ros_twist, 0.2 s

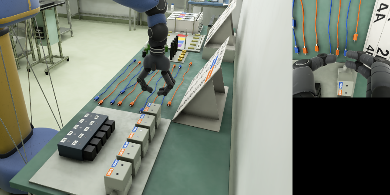R 967 -259 85, 0 1 -100, 100 -4 -1, 23, tips 0 -24 159, 15 22 160, -15 22 160. Camera 1176 -1233 622, -22 84 -49, 97 26 2

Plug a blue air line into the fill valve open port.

twist: {linear: {x: 0.030, y: -0.036, z: -0.079}, angular: {x: 0.00, y: 0.00, z: 0.00}}
gripper: {position: 0.023}
thumb: {thumb_x: 0.000, thumb_y: 0.000, thumb_z: 0.000}
index: {index_x: 0.000, index_y: 0.000, index_z: 0.000}
middle: {middle_x: 0.000, middle_y: 0.000, middle_z: 0.000}
